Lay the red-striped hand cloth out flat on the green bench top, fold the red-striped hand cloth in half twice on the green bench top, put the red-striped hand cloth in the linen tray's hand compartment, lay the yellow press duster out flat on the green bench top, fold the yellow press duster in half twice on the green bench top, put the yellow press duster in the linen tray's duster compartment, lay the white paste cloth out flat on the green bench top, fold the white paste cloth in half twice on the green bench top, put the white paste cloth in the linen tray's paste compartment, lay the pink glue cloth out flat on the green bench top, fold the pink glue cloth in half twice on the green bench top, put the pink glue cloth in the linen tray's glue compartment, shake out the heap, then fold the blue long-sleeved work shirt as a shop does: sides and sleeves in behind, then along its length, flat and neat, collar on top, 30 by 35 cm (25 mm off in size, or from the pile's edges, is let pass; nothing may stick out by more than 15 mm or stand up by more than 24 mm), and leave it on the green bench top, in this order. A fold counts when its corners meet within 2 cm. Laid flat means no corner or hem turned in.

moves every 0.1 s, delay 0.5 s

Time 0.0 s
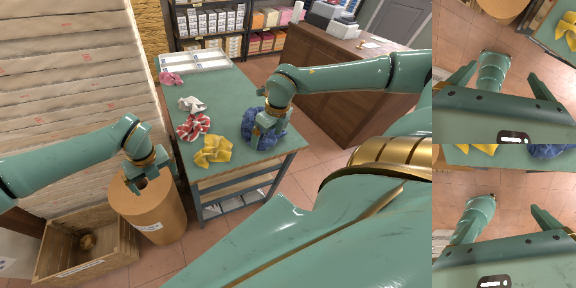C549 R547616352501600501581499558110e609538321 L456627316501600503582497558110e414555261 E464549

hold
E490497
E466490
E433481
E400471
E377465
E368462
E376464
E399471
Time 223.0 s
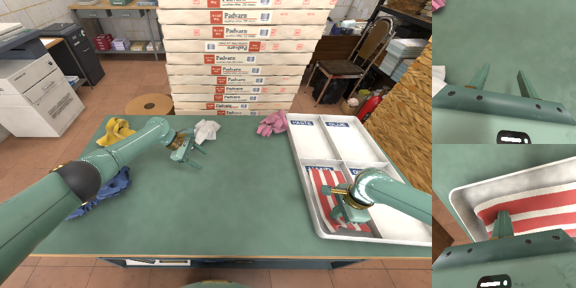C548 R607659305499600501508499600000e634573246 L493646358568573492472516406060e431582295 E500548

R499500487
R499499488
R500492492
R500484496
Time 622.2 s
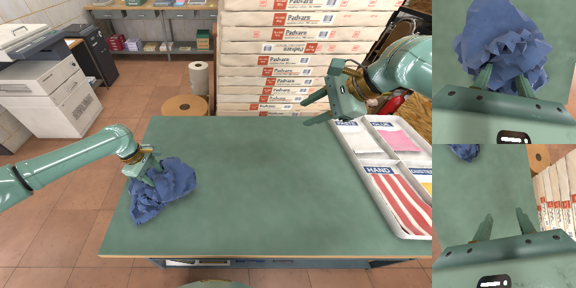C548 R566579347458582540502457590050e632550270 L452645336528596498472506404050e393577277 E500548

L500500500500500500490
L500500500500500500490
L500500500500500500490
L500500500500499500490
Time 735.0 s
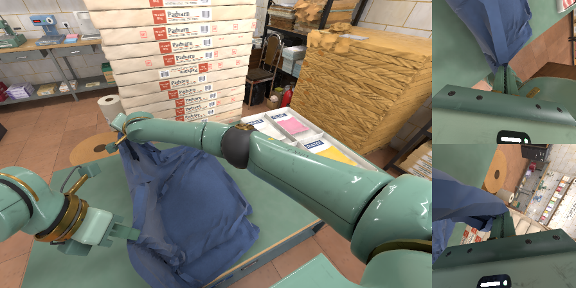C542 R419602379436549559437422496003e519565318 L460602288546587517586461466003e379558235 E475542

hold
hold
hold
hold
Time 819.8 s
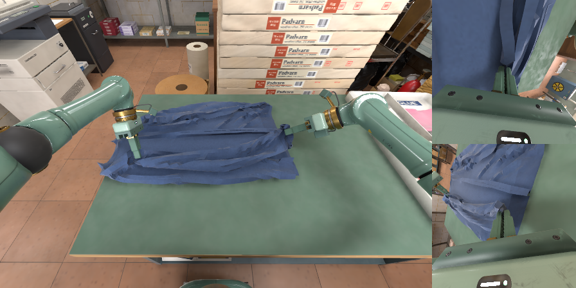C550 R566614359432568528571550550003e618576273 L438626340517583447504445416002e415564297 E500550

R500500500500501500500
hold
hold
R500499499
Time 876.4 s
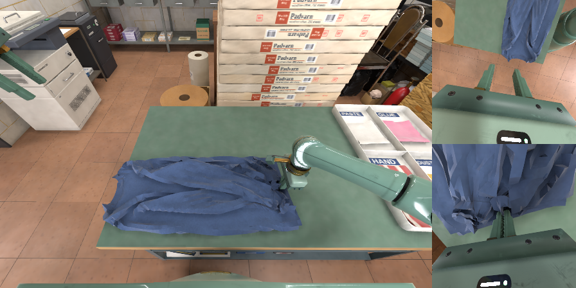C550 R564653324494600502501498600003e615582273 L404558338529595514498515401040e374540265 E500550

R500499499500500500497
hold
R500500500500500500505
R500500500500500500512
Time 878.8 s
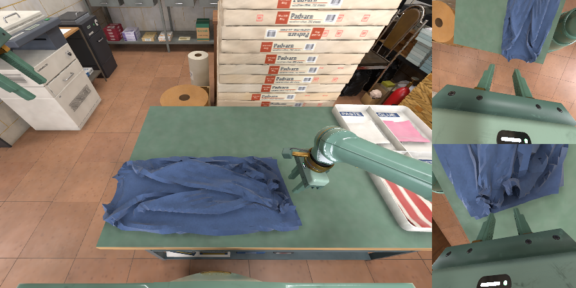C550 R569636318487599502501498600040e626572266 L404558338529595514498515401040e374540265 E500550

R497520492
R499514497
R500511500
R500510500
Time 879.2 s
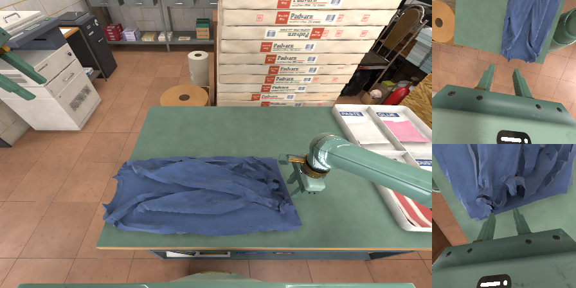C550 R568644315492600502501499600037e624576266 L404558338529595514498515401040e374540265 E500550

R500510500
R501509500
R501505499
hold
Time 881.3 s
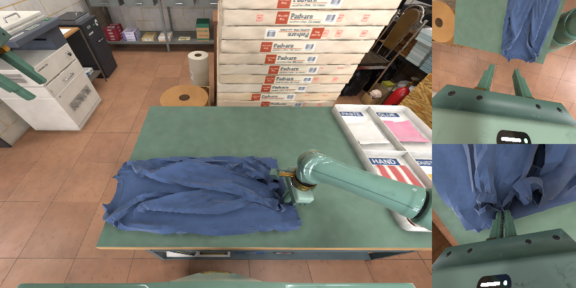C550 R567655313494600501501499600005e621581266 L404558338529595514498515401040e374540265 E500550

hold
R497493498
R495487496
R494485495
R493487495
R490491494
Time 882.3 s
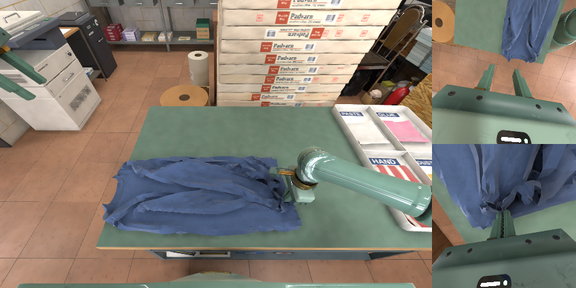C550 R564649311495600502501499600003e622579266 L404558338529595514498515401040e374540265 E500550

R485499492
R487502493
R488506495
R489507495
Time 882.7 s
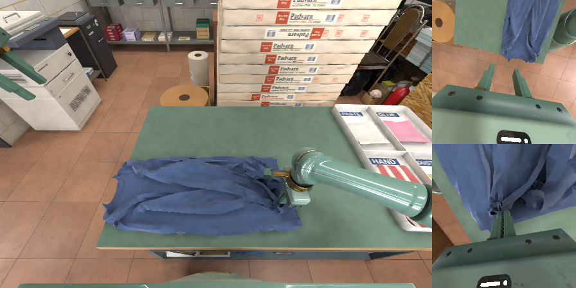C550 R559648308494600501501499600003e621580267 L404558338529595514498515401040e374540265 E500550

R490507494
R490507494
R490507495500500500515
R494504497500500500506
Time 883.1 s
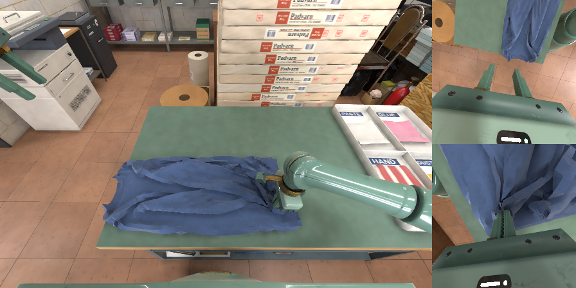C550 R553649305494600501501499600003e618583269 L404558338529595514498515401040e374540265 E500550

hold
hold
hold
hold
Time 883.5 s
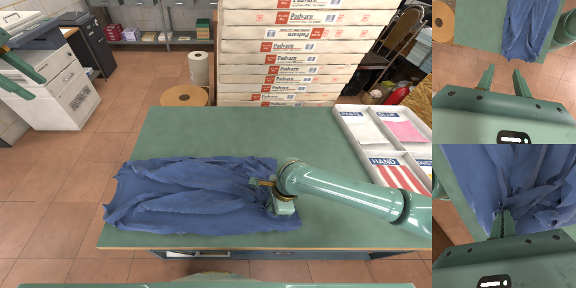C550 R549651303494600501501499600003e616585269 L404558338529595514498515401040e374540265 E500550

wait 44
R500499500500500500507
hold
R499499499
hold
R500498500
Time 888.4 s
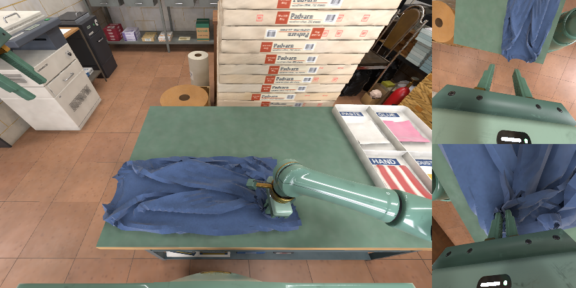C550 R548652303494600501501499600008e614586270 L404558338529595514498515401040e374540265 E500550

R502491501
R503483503500500500504
R502479503
R503479505
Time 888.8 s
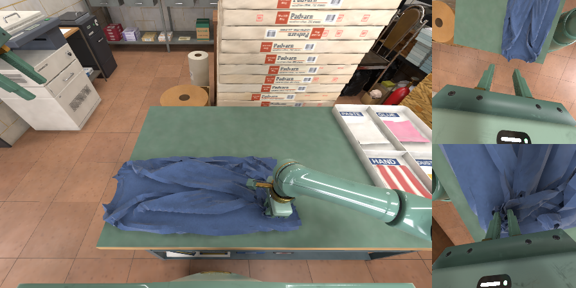C550 R548652302494600501501499600015e614586270 L404558338529595514498515401040e374540265 E500550

R511483514501500501500
R519486524502500502495
R522488529502500503500
R523488530503500503495
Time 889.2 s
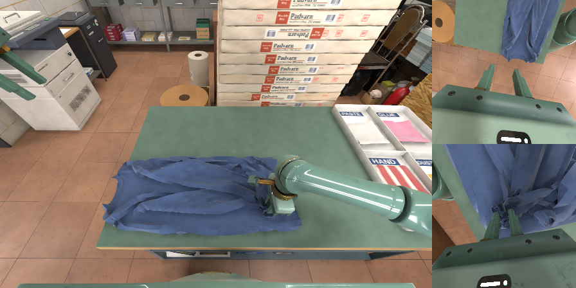C550 R548647303494600501501499600019e615584270 L404558338529595514498515401040e374540265 E500550

R523487530503500503500
R523485531503500503497
R524486532502500503500
R523487529502500502500
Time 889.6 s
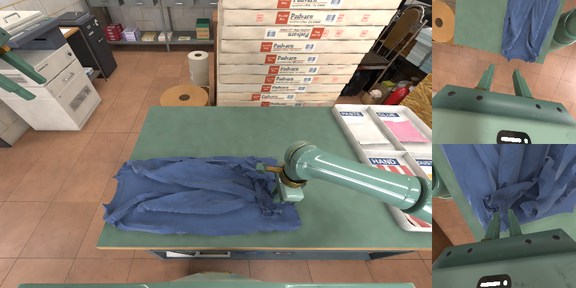C550 R554640311492600503501497600014e619579272 L404558338529595514498515401040e374540265 E500550

R514492518502500502500
hold
R501499500
hold
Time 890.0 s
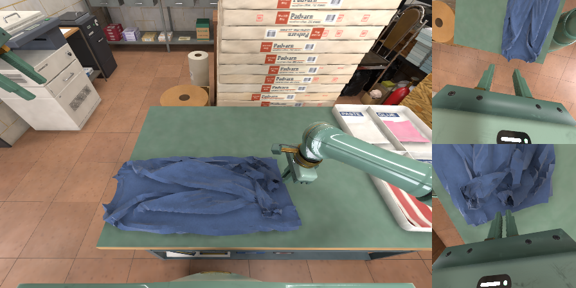C550 R565634326487599507501493600009e623573271 L404558338529595514498515401040e374540265 E500550

R500501501500500499503
R496508509500500498503
R492514519500500497495
R490516524500500497500
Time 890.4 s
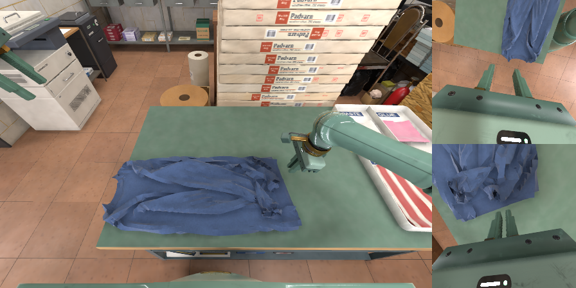C550 R569632330485599508501492600009e623572272 L404558338529595514498515401040e374540265 E500550

R490515525500500496500
R490516524501500496500
R490515524501501496495
R491516525501501496500
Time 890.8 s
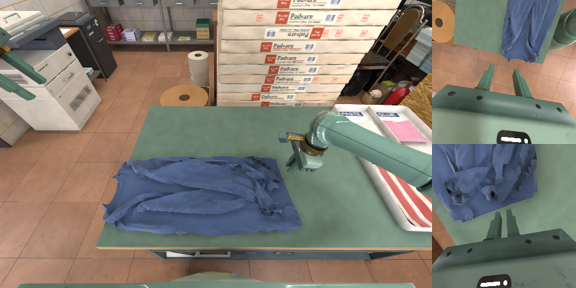C550 R568634333487599508501492600004e622573273 L404558338529595514498515401040e374540265 E500550

R492517524501500497500
R495516516501500498500
R498515506
R499515500
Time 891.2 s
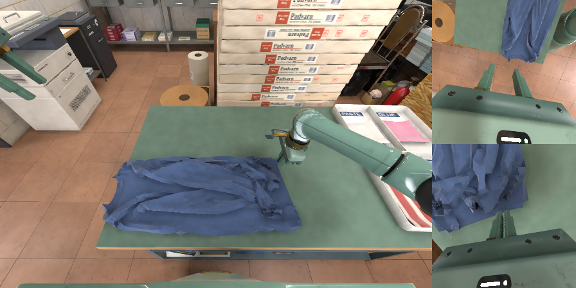C550 R563641343493599508501492600000e611577281 L404558338529595514498515401040e374540265 E500550

R501514499
R500514499
R500514499
R503509499
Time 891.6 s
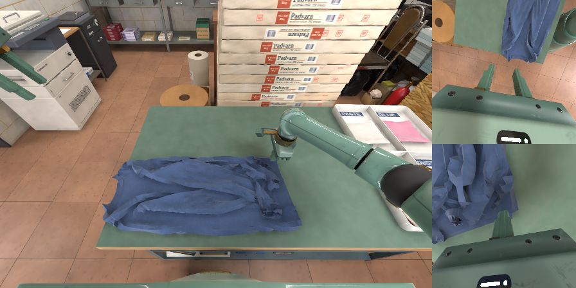C550 R561649352496600508501492600000e600581287 L405558338529595514498515401040e374540265 E500550

R507502499
R509501499
R510501500
R510501500
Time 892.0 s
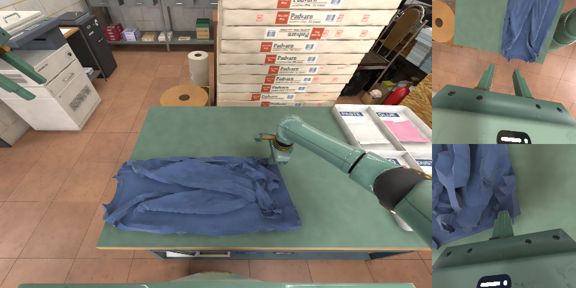C550 R561655351496600508501492600000e598583287 L404558338529595514498515401040e374540265 E500550

R510501500
R509501500
R509500499
R506491499
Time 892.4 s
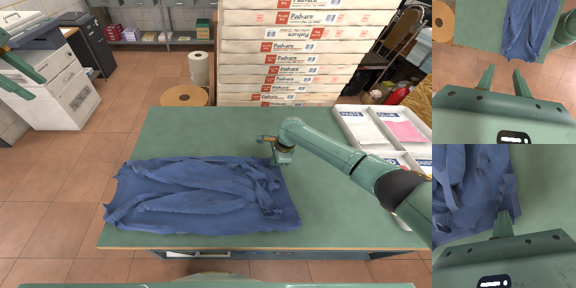C550 R563656352496600509501491600000e599583286 L404558338529595514498515401040e374540265 E500550

R503481499
R499475499
R495476498
R480483496
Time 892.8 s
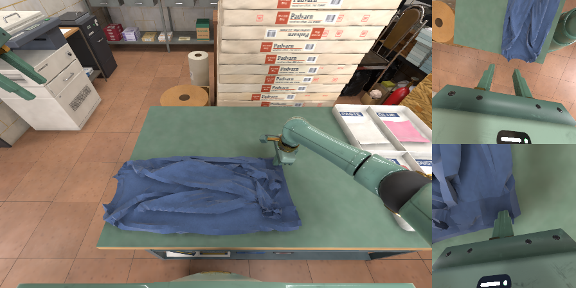C550 R566656352496600509501491600000e600583286 L404558338529595514498515401040e374540265 E500550

R465491492
R457495490
R457496489
R456495490
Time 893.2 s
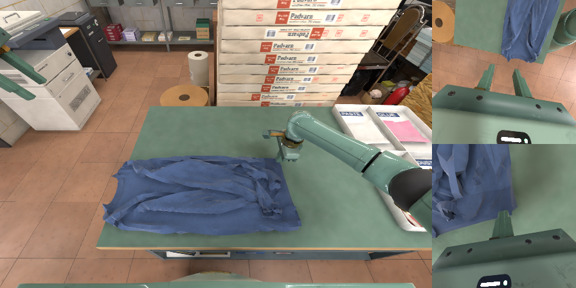C550 R567648351496600509501491600000e603580285 L404558338529595514498515401040e374540265 E500550

R454496490
R453496490
R457496490
R473502493
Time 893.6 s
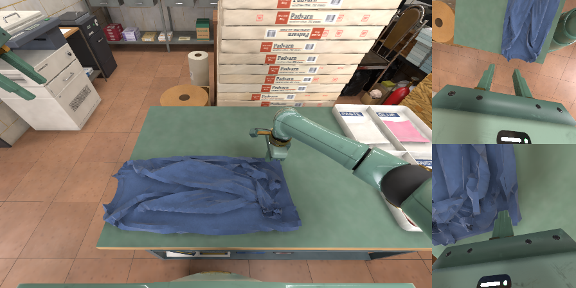C550 R550644347497600509501491600000e598581288 L405558338529595514498515401040e374540265 E500550

R490510497
R498515499
R499516500
R499516499
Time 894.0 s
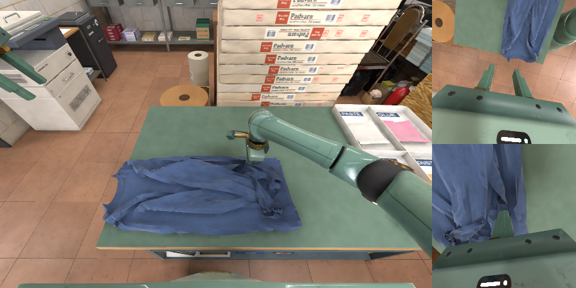C550 R533643344497600509501491600000e590582291 L405558338529595514498515401040e374540265 E500550

R499515499
R499514500
R499514500
R499509499
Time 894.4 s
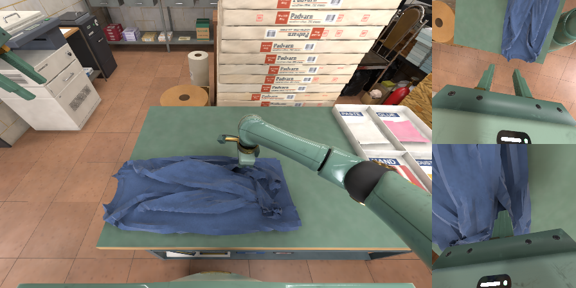C550 R528647343497600509501491600000e585584292 L404558338529595514498515401040e374540265 E500550

R500501499
R502487500
R504474500
R504468499
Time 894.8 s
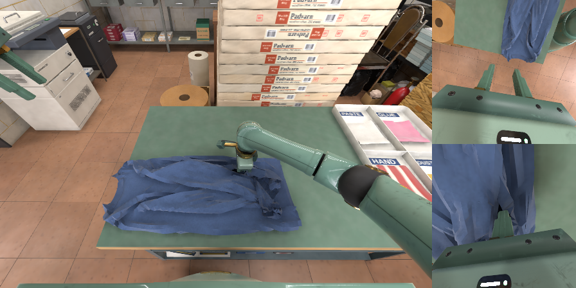C550 R527654343496600508501492600000e582587291 L404558338529595514498515401040e374540265 E500550

R506469499
R517471497499500502500
R530474493499499504500
R538476491500499505500
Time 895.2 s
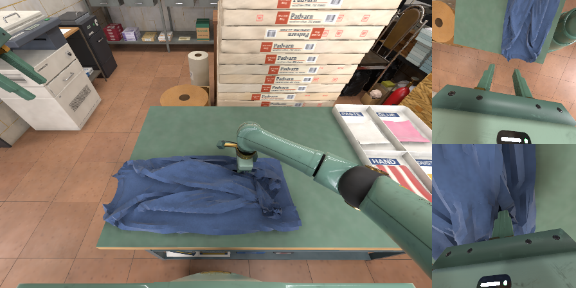C550 R528650343496600509501491600000e584585291 L404558338529595514498515401040e374540265 E500550

R540477490500500504500
R539477490499500504500
R538477490499500505500
R539477490499499505500
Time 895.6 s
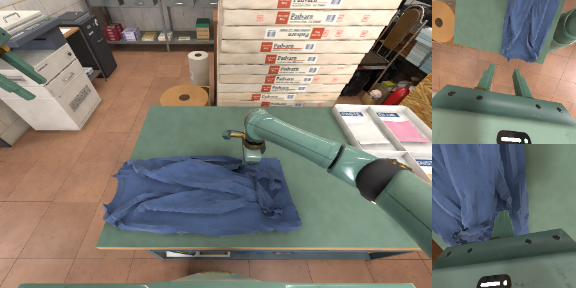C550 R535637341494599509501491600000e594581291 L405558338529595514498515401040e374540265 E500550

R537478491499499505500
R523486494
R508495498
hold
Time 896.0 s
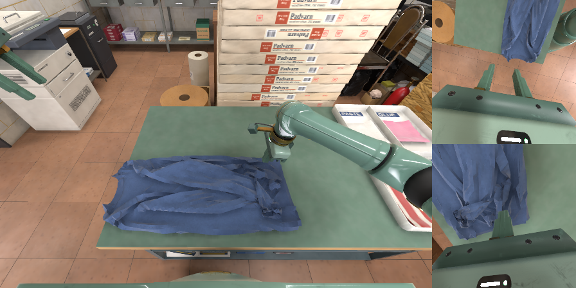C550 R549629338488599509501491600000e607577285 L404558338529595514498515401040e374540265 E500550

R500500500
E502500
E517500
E544501
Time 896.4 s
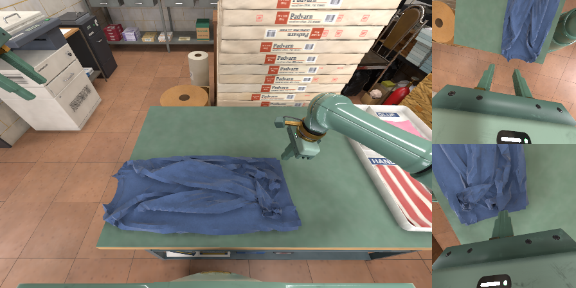C550 R561622335482598508501492600000e619571278 L404558338529595514498515401040e374540265 E500550

E578503
E609504
E632504
E643504
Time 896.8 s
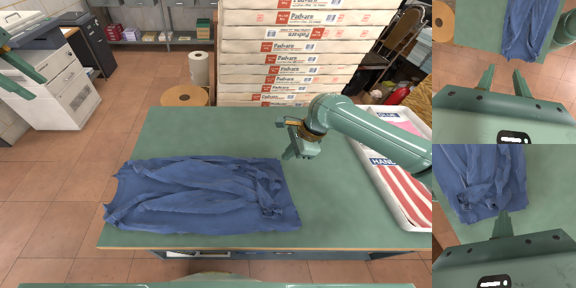C550 R562622335483598508502492600000e620571277 L405558339529595514498515401040e374540266 E500550

E641504
E626504
E599504
E563502
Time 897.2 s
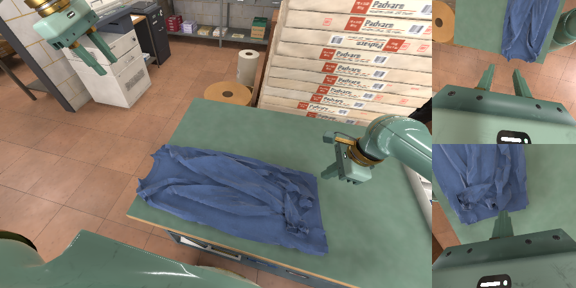C551 R599621303487598514541492591000e629570228 L456557369532595501459515410040e399539315 E524551

hold
hold
hold
hold
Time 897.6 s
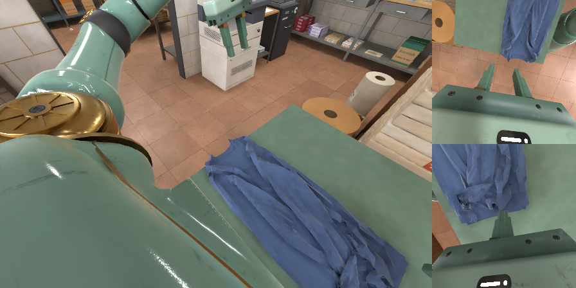C552 R622621248496598519580492559000e612570168 L530557375529595485420515442040e453539356 E553552

hold
hold
hold
E488500
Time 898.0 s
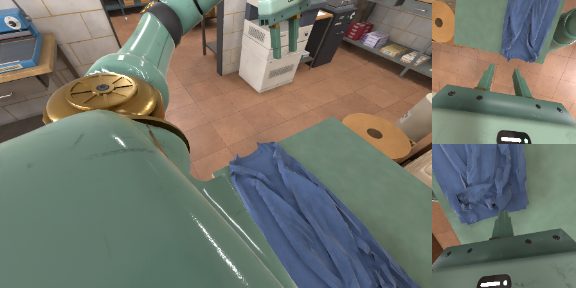C552 R624621230499598519588492546000e600570152 L553557370526595481412515455040e474539362 E562552

E463500
E429500
E396500
E371500
E357500
E357500
E370500
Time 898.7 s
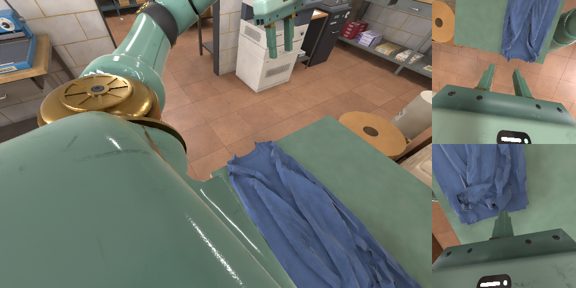C552 R624621235498598519586492550000e604570156 L547557372527595482414515451040e468539361 E559552

E395500
E430500
hold
hold
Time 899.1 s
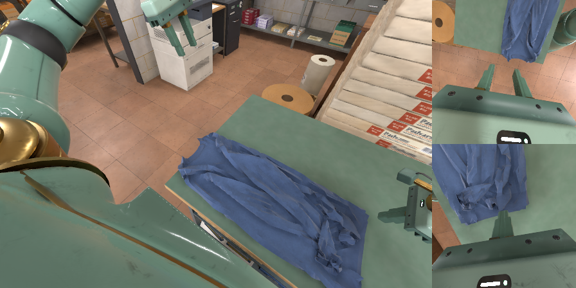C552 R607621291489598516553492585000e627570212 L475557375532595497447515417040e411539328 E531552

hold
hold
hold
hold
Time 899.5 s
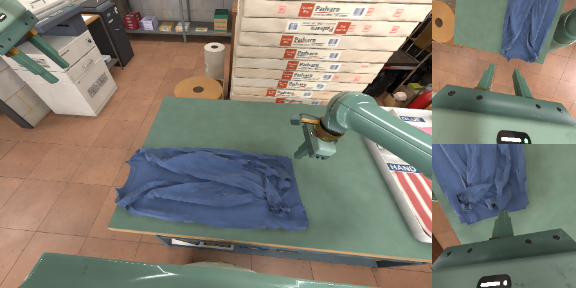C552 R567621332483598509507492599000e622570272 L411557344530595512493515401040e376539272 E503552

hold
B499501499
B497504498
B494509496
B491514495
B489519493
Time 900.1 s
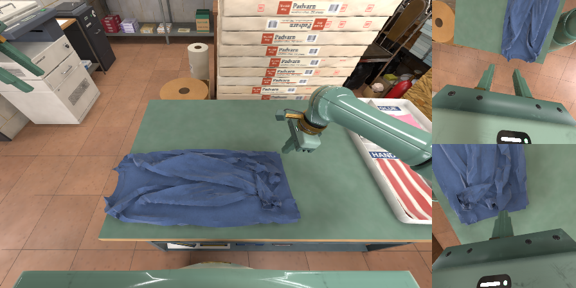C552 R562621335483598508501492600000e619570278 L405557339529595514498515401040e374539265 E500552

B486524491
B483528489
B481531488
B480534486
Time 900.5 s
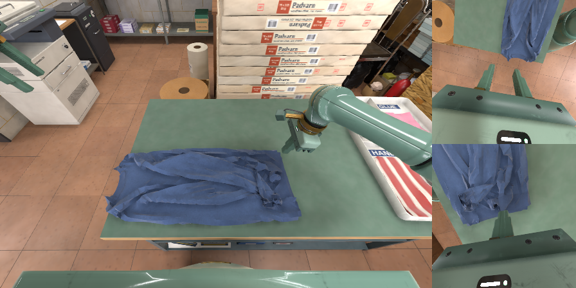C552 R561621335482598508501492600000e619570278 L405557338529595514498515401040e373539265 E500552

B478537485
B476539485
B476540484
B475542483
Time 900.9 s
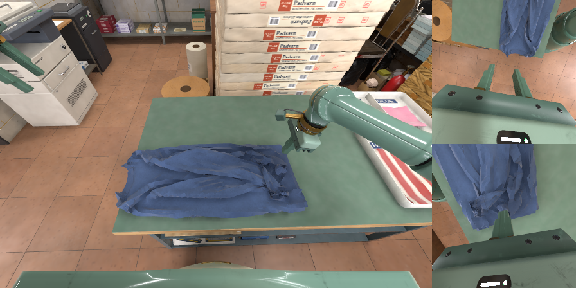C552 R561621335482598508501492600000e621570279 L405557338529595514498515401040e375539266 E500552

B474543483
B475542484
B475541484
B476541484
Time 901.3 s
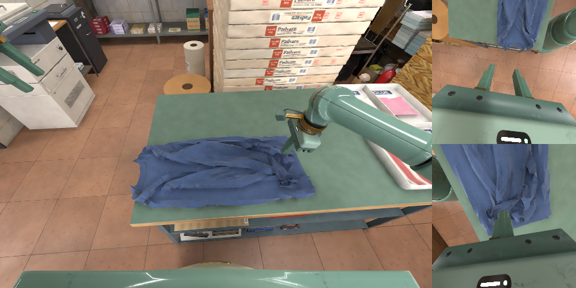C552 R562621335483598508501492600000e621570280 L405557338529595514498515401040e376539266 E500552

B477539485
B478536486
B480533487
B482530488
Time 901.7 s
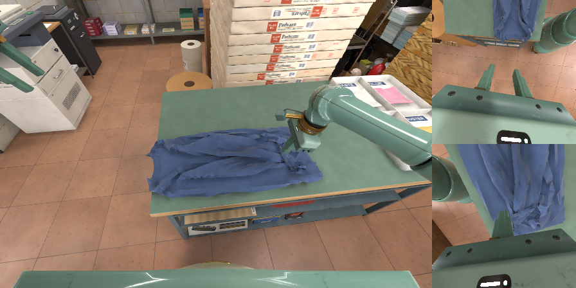C552 R562621335483598508501492600000e620570278 L405557339529595514498515401040e374539266 E500552

B484526490
B486522491
B489518493
B492513495
